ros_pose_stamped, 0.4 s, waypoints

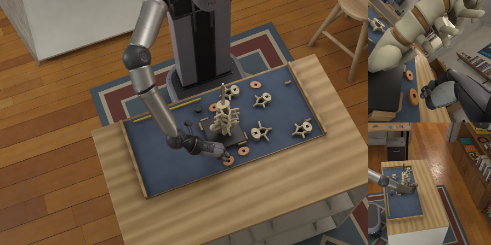R 580 -155 846, 19 33 -93, 46 81 38, 0, tips 25 43 72, 17 27 98, 5 37 62, -8 33 55. Base. Camera 1181 -386 2475, -43 8 -90, 33 94 -7
pose: {position: {x: 0.5800, y: -0.1547, z: 0.8461}, orientation: {x: 0.250, y: 0.949, z: 0.187, w: 0.049}}
gripper: {position: 0.0000}
thumb: {thumb_x: 0.0249, thumb_y: 0.0427, thumb_z: 0.0722}
index: {index_x: 0.0170, index_y: 0.0268, index_z: 0.0983}
middle: {middle_x: 0.0050, middle_y: 0.0367, middle_z: 0.0622}
ring: {ring_x: -0.0081, ring_y: 0.0334, ring_z: 0.0553}
base: {forward: 0.0000, left: 0.0000, turn_left: 0.000}

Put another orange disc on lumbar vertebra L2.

pose: {position: {x: 0.5943, y: -0.1321, z: 0.8201}, orientation: {x: 0.253, y: 0.948, z: 0.187, w: 0.049}}
thumb: {thumb_x: 0.0181, thumb_y: 0.0378, thumb_z: 0.0685}
index: {index_x: 0.0152, index_y: 0.0370, index_z: 0.1036}
middle: {middle_x: 0.0050, middle_y: 0.0367, middle_z: 0.0621}
ring: {ring_x: -0.0081, ring_y: 0.0334, ring_z: 0.0552}
base: {forward: 0.0000, left: 0.0001, turn_left: 0.000}
